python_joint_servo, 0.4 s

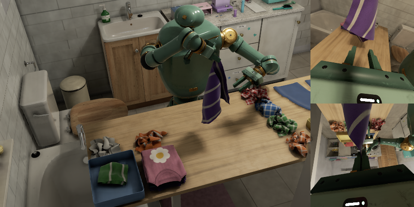R joints 122 18 -62 58 164 -117 172, 542 -26 468, -9 72 -69, -97 -22 -10, 2. L joints 55 44 -23 114 127 -82 -8, 503 120 246, 17 -91 -39, -98 -18 0, 36. Torso joints 239. Base. Camera 1736 -584 1243, -77 16 -62, 26 96 -7
right.servo_j([2.133, 0.310, -1.088, 1.006, 2.854, -2.037, 3.010])
right.gripper.move(0.002)
left.servo_j([0.959, 0.760, -0.405, 1.985, 2.210, -1.434, -0.133])
left.gripper.move(0.036)
torso.move(0.239)
base.move(0.000, 0.000, 0.000)

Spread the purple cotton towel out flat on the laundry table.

right.gripper.move(0.003)
